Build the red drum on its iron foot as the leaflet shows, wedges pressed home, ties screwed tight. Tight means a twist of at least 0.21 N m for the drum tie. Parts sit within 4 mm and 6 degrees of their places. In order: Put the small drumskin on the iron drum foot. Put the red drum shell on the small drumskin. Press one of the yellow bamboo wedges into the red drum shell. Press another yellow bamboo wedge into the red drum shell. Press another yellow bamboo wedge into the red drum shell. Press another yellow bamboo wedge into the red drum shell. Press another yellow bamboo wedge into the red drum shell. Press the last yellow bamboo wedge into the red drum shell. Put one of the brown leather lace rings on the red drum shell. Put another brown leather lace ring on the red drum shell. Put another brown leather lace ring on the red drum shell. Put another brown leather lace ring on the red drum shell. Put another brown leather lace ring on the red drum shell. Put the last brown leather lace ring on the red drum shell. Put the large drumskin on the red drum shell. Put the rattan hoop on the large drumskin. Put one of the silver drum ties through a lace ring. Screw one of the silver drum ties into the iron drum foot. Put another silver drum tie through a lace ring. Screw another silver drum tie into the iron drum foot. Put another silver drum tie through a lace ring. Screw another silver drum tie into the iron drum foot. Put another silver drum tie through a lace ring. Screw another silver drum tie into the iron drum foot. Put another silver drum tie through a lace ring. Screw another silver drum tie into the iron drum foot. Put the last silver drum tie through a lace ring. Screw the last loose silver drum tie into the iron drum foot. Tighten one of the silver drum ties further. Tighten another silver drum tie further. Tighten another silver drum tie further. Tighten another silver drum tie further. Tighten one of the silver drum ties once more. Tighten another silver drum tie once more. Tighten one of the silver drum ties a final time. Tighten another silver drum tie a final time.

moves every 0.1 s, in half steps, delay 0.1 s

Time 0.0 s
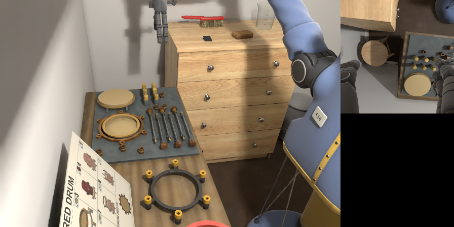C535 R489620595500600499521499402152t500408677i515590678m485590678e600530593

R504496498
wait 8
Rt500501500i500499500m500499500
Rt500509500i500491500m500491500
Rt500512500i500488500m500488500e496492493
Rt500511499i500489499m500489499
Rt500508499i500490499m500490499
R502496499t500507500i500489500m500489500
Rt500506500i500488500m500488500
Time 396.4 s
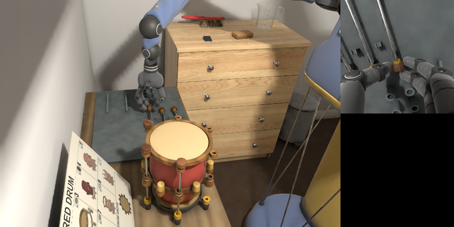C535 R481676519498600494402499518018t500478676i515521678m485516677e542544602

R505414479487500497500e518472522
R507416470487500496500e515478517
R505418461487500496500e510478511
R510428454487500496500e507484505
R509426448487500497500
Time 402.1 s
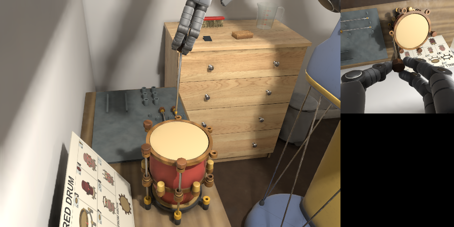C535 R508571434471594485500484401016t500479676i515521678m485514676e546462550

R504506495503500496500
R503510496501500497500
R504514498
R504516498
R504520498
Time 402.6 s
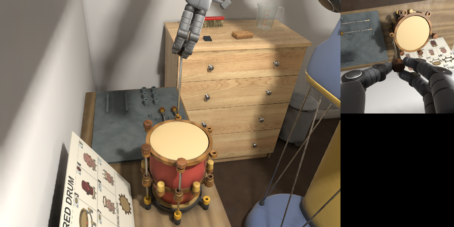C535 R508575433473595486499485401016t500479676i515521678m485514676e544464549

R503528496e488514495
R503546496e482522491
R503564496e473536491
R504574498e469544491
R504572500e470544493
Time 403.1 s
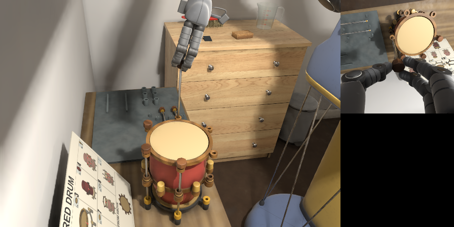C535 R508588433473595486499485401016t500479676i515521678m485514676e539470546

R504562498e472540494
R504556498e475538495
R504562498e474542493
R502570499e470548490
R502576499e469550491
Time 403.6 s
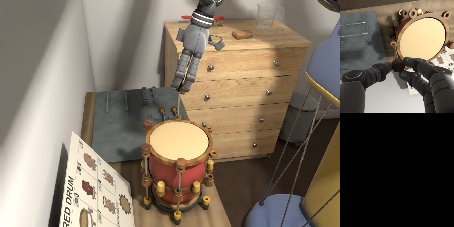C535 R508606433473595486499485401016t500479676i515521678m485514676e532480543

R504574498e470550490
R504560498e477544494
R504544498e483534497
R504530498e488526499
R504522498e490522498
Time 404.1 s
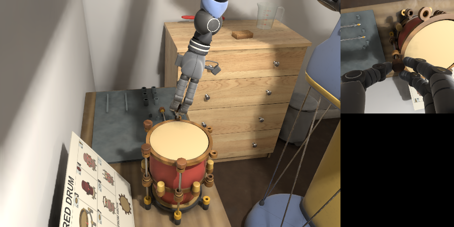C535 R508623433473595486499485401016t500479676i515521678m485514676e526490540

R501514497500500500500
R501508497
hold
hold
Rt500506498i500492498m500498500
Rt500501500i500499500m500500501
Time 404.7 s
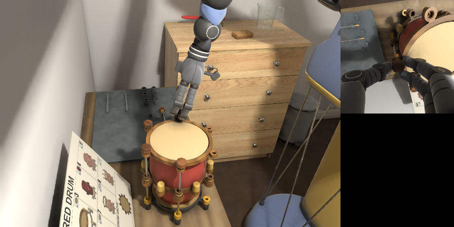C535 R508626433473595486499485401017t500478676i515521678m485514676e526491539

Rt500499500i500501500m500502500
Rt500497500i500503500m500503500
Rt500497500i500504500m500504500
Rt500493500i500508500m500510501
Rt500493500i500506500m500511501
Rt500495500m500509501
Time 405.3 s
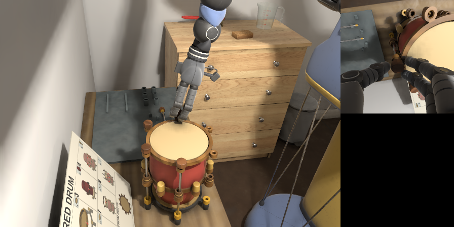C535 R508626433473595486499485401032t500471677i515528678m485523677e525492539

R502496499m500505501
Rm500503501
R502496499506488495500
R504496498516468487500
R501494497522446482500e501488479
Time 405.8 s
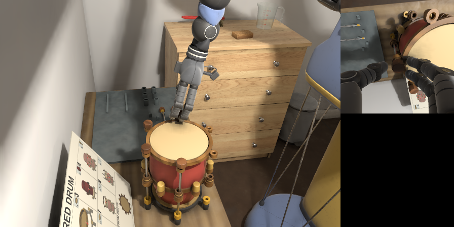C535 R508626433479597488509490401037t500469677i515529678m485529678e525491538

R500492496522426482500
R500490496521416485500e504480469
R499492498518414486500e505480466
R498494496513410486500e506480463
R498496496508408489500
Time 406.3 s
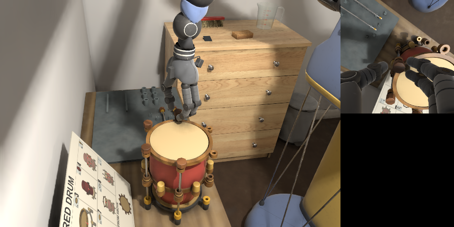C535 R508625433499600497575499434038t500469677i515529678m485529678e527485530

R500496496504406495500e510476470
R503496496502402499500
R502496495501400502500e511474474
R502496495501402502500
R502498495500404500500e513474473
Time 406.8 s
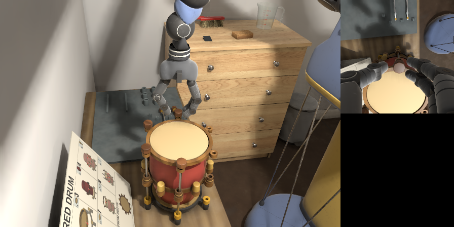C535 R508625432501600499598499519038t500469677i515529678m485529678e530478522

R502498495500402500500
R503496496498398501500e517472476
R505498497498398501500
R504496495501398502500e518472469
R504498495501398502500
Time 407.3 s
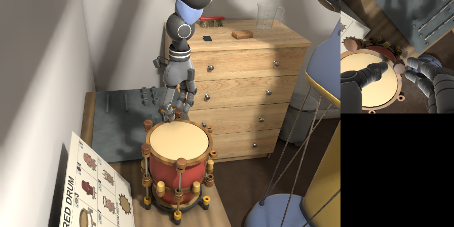C535 R508625431501600500542500591038t500469677i515529678m485529678e535469514

R504496495500396500500e519472468
R506498499500396500500
R506496499500398500500e522474468
R506498499500398500500
R506498499500398500500e522476468
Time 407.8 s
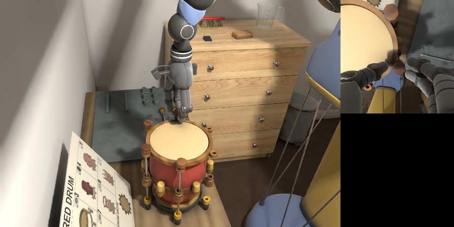C535 R508625431501600500449500586038t500469677i515529678m485529678e542461505

R506498499500398500500
R504496500500398500500
R503496501498402501500e508490489
R504498503498410501500e498500501
R504498503500426500500e496506505
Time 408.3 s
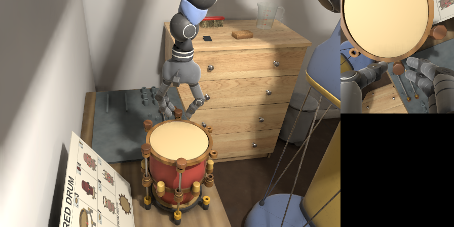C535 R509625431500600499401500512038t500469677i515529678m485529678e546456500

R503498501500448500500
R504496498500474500500e496506500
hold
hold
hold
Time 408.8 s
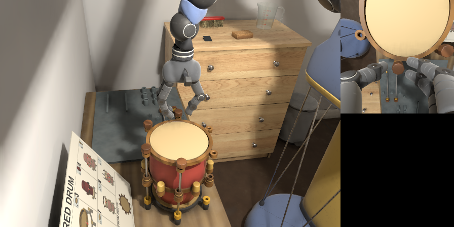C535 R509624431500600499401500488038t500469677i515529678m485529678e546456501

Rt500506500i500495500m500494500
Rt500512500i500489500m500488500e488514508
Rt500512500i500489500m500488500e483516515
Rt500501500i500499500m500498500
Rt500502498i500500499m500498498
Rt500506497i500498498m500495497
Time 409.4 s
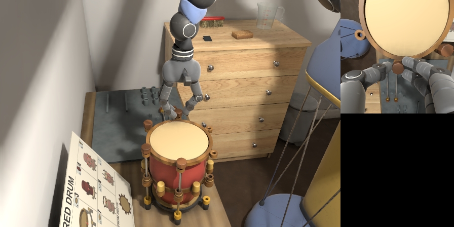C535 R509624432500600499401500488022t500477677i515521678m485521678e545457503

R503498496501506502500t500509497i500495498m500493497e488514508
R503500496500526500500e469538536
R502500495500550500500t500509497i500495499m500491497e446566566
R500498496500576500500m500490497e432590582
R500498496500594500500i500495499m500489497
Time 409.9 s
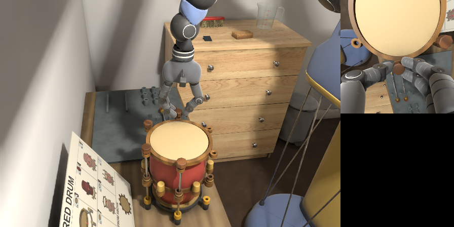C535 R509625431500600499403500523016t500480676i515517676m485521678e536469515

R500500496500602500500t500509497
R501500493500602500500
R502498495500600500500
R500500496500600500500
R498500496500602500500
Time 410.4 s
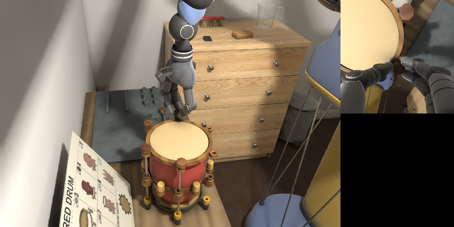C535 R508625431500600500460501592016t500481676i515517677m485521678e529480522

R499498498500602500500e482536518
R501500497500602500500
R501500497500602500500e484534517
R499498498500600500500
R501500497500600500500
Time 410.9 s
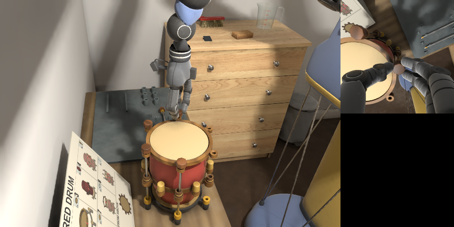C535 R508625432501600500551500586016t500481676i515517677m485522678e525488527

R502500499500600500500e487534518
R502500499498600501500
R502498499498602501500
R502498499500600500500e489532517
R503500496500596500500
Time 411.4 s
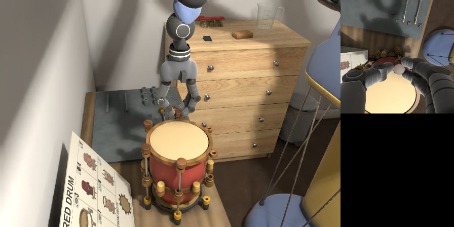C535 R507625433502600499600499510016t500481676i515517677m485521678e522496532

R503498496500596500500t500507497i500494498m500488496e491528514
R503498496500596500500
R504500498500596500500e492528511
R503498496498596501500
R503498496498596501500
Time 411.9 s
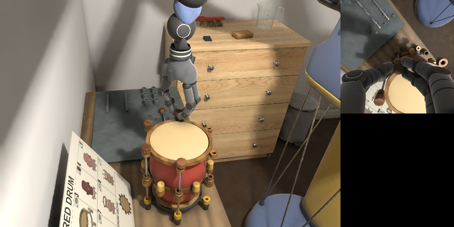C535 R508625433501600498570498429016t500481675i515517676m485521678e520503536

R503498496500596500500e493526508
R503498496500596500500
R502498495500598500500e494524505
R503498496500598500500m500491497
R503498496500596500500
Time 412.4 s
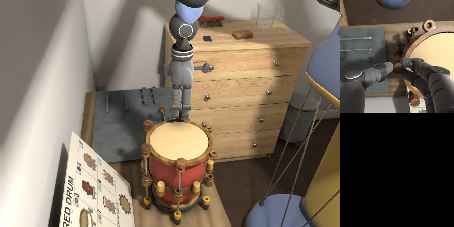C535 R509625433501600498488499401016t500480676i515516676m485520678e519509537

R503498496500596500500e495520503
R503498496500594500500
R503498496500580500500e503488496
R503498496500560500500e510460488
R501498497501534502500
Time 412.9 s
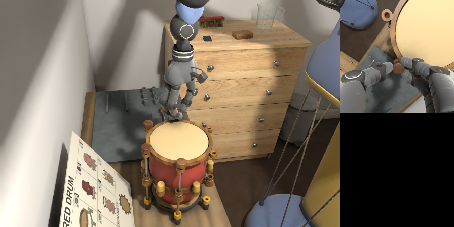C535 R509625432500600499423500437016t500480676i515516676m485520678e519508536

Re503490496
R502498499t500507498i500497499m500492498
Rt500508497i500496498m500491497
Rt500507498i500497499m500493498
Rt500502499i500499499m500498499
Rt500499500i500501500m500501500
Rt500498500i500502500m500502500
Rt500497500i500503500m500503500
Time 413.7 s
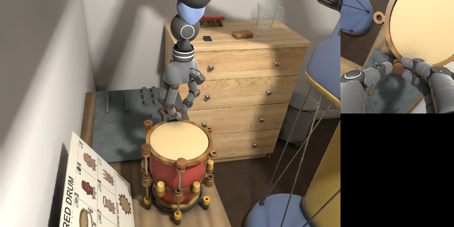C535 R509625432500600499419499441019t500478676i515517676m485521678e519506535

Rt500496500i500504500m500504500
Ri500504500
Rt500499500
R504496498500496500500t500499500i500504501m500502500
R502496499500478500500t500499500i500504501
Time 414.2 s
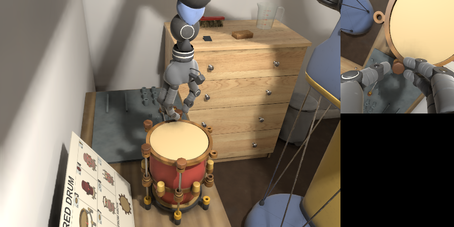C535 R509625432500600499420499440027t500474676i515522676m485525678e519506535

R502498499500454500500t500498501
R502498499500430500500i500502501e504486500
R500496500500412500500
R500496500500404500500i500501501e507478496
R500498500500402500500
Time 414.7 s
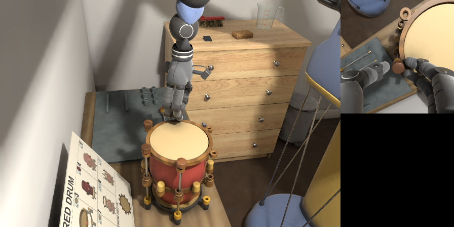C535 R509625433501600498474499403032t500472677i515526678m485526678e521501535

R500496500501402502500e507478496
R499496498501402502500
R499496498500402500500e507478492
R499498498500402500500
R499496498500402500500e508476489
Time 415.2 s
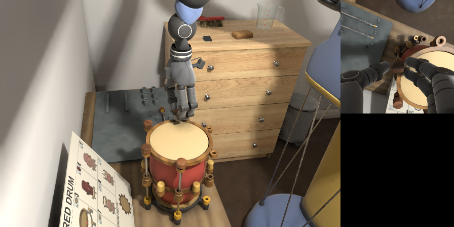C535 R508625433501600498561498421032t500472677i515526678m485526678e523495533

R501498497500402500500
R500496496500402500500e509476486
R500496496501402502500
R500498496501404502500e511474481
R502498495500402500500
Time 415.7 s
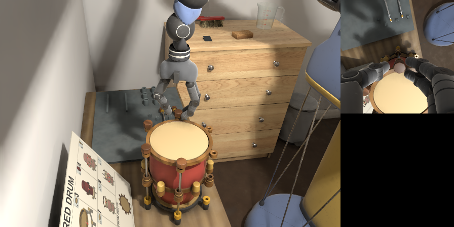C535 R507625432501600499600499501032t500472677i515526678m485526678e526487528

R504498495500402500500e511474481
R503496496500402500500
R504496494498402501500e512474480
R504498495500402500500
R505496497500398500500
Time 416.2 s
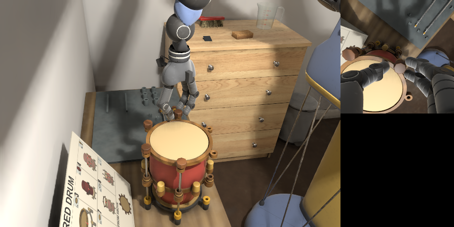C535 R508625431502600500560499580032t500472677i515526678m485526678e530479522

R504498495500398500500e515472477
R505498497498398501500
R505496497498398501500e517470476
R506496499501398502500
R506496499501398502500
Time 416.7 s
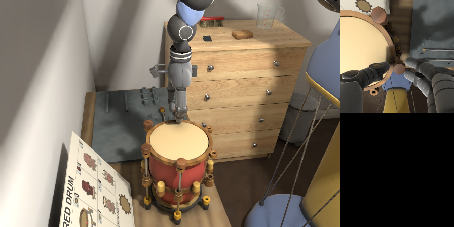C535 R508625431501600500469500595032t500472677i515526678m485526678e535470515

R506498499500398500500e517476476
R504498500500398500500
R505498502500398500500
R504496500500400500500
R504496500500416500500e504496498
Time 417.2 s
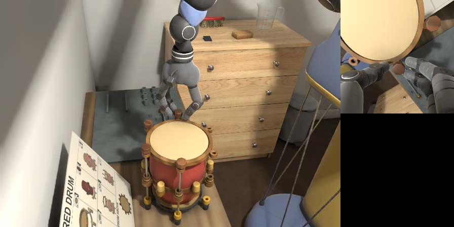C535 R509625431500600500404500529032t500472677i515526678m485526678e540463508

R503498501500438500500e486520521
R503498501500464500500
Re489514510
R503498496500498500500
hold
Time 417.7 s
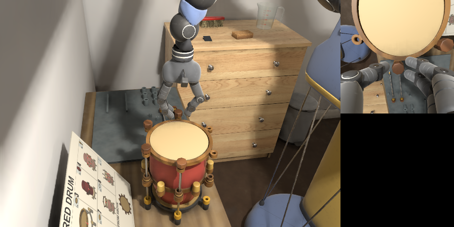C535 R509625431500600499400500499032t500472677i515526678m485526678e538465511

hold
Rt500504500i500496500m500496500
Rt500511500i500489500m500489500e492510506
Rt500504499i500497499m500497499e488516513
Rt500502500i500498500m500498500
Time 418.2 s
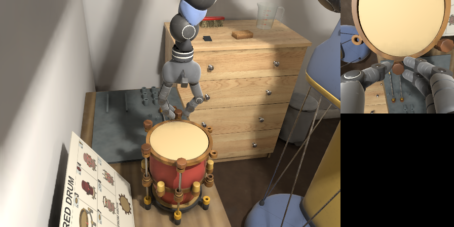C535 R509625431500600499400500499020t500478677i515519678m485521679e537466513

R504498498500502500500t500503499i500498499m500497499
R503496496500520500500t500508498i500494499m500493499e482524518
R503496496500544500500t500512496i500491497m500490497e473538527
R503498496500570500500t500512495i500492497m500488496e461562542
R500498496500590500500m500488496
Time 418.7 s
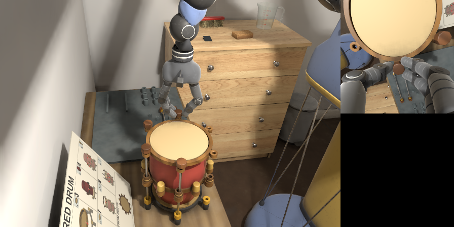C535 R509625431500600499405501530016t500480676i515516677m485521679e532474519

R500498496500598500500t500511496i500494498
R500498496500598500500
R502498495500598500500i500495499
R500498496500600500500
R501498497500600500500e484534513
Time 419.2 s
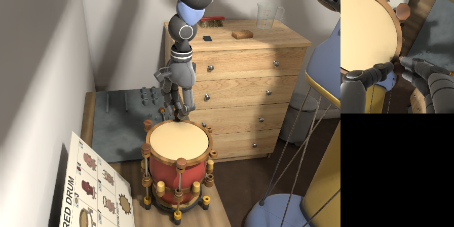C535 R508625431501600499466501594015t500481676i515516677m485522679e527484525

R501498497500598500500
R501498497500600500500
R501498497500600500500e486534516
R501498497500600500500i500494498m500487495
R501498497500598500500
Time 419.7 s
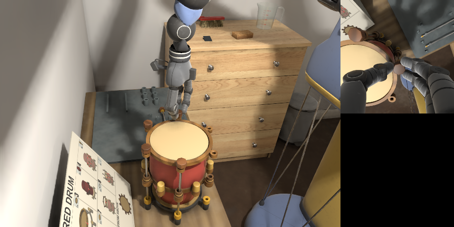C535 R507625432501600500555500583015t500481676i515516677m485522679e524492529

R503498496500598500500e489532517
R504498498500596500500
R504498498498590501500e494520514
R503498496498590501500e497508508
R503498496500594500500
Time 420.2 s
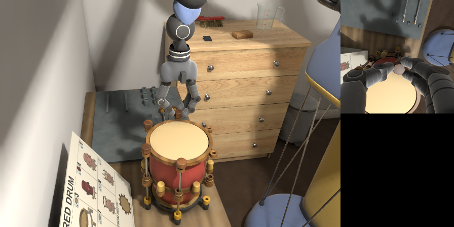C535 R507625433501600499599499511015t500481676i515516677m485522678e522497533

R503498496500596500500e492526511
R503498496498596501500
R503498496498596501500e492528515
R503498496498596501500
R504498494500596500500e493526508
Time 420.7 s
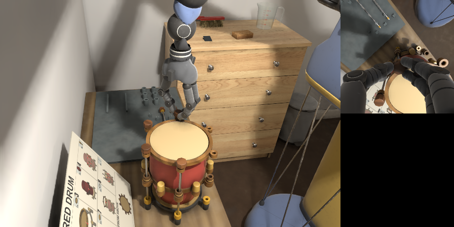C535 R508625433501600498570498429015t500481676i515516677m485521678e520504536

R502498495500594500500
R502498495500594500500e494524505
R502498495498596501500
R502498495498596501500e495522507
R502498495500594500500
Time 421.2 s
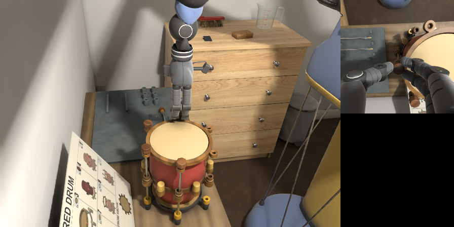C535 R509626433501600498489498401015t500481676i515516677m485521678e519510538

R502498495500596500500
R502498495501596502500e495522503
R502498495501586502500e499500498
R502498495500570500500e506470490
R503498496498546501500e510462493
